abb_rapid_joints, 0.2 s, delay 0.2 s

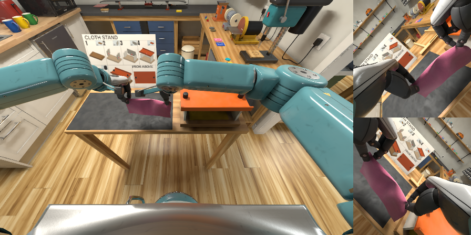R joints 90 10 -84 102 46 -91 82, 492 42 164, 1 0 -100, 99 12 1, 0, tips 15 39 123, 17 53 124, 7 45 62. L joints 90 56 -82 123 55 -75 62, 494 204 170, 0 0 -100, -99 13 0, 0, tips 16 -38 124, 18 -53 124, 7 -45 63. Torso joints 309. Base. Head 0 53. Camera 142 0 516, 60 0 -80, 0 -100 0
T_ROB_R: MoveAbsJ [89.5,9.9,-83.8,101.7,46.2,-91.3,81.6], vmax, fine, tool0;
T_ROB_R: g_MoveTo 0.0;
T_ROB_R: Set_thumb [15.4,38.9,123.5];
T_ROB_R: Set_index [17.4,53.0,123.6];
T_ROB_R: Set_middle [6.5,45.3,62.4];
T_ROB_L: MoveAbsJ [89.7,56.2,-81.9,123.1,55.0,-75.2,62.5], vmax, fine, tool0;
T_ROB_L: g_MoveTo 0.0;
T_ROB_L: Set_thumb [15.6,-38.2,123.6];
T_ROB_L: Set_index [17.6,-52.7,123.8];
T_ROB_L: Set_middle [6.8,-44.7,62.8];
Set_torso [309.2];
Set_base [0.0,0.0,0.0];
Set_head [0.1,53.1];

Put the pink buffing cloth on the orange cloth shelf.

T_ROB_R: MoveAbsJ [92.0,21.4,-79.2,121.5,53.0,-99.8,86.0], vmax, fine, tool0;
T_ROB_R: Set_thumb [16.4,48.9,120.3];
T_ROB_R: Set_index [18.4,45.6,120.7];
T_ROB_R: Set_middle [6.5,45.3,62.3];
T_ROB_L: MoveAbsJ [95.1,45.7,-80.0,132.6,58.7,-90.5,77.8], vmax, fine, tool0;
T_ROB_L: Set_thumb [16.6,-48.2,120.2];
T_ROB_L: Set_index [18.6,-44.6,120.7];
T_ROB_L: Set_middle [6.7,-44.3,63.3];
Set_torso [310.2];
